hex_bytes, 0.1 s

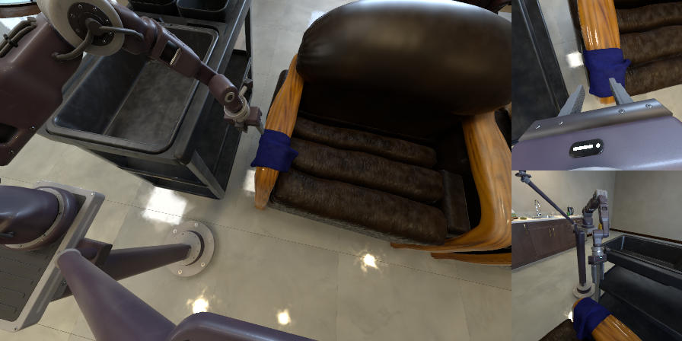R -8 563 389, 27 94 21, 94 -22 -24, 55. Camera 1360, 0 93 36, 100 0 0

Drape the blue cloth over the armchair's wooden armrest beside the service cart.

8008008008008008007ED
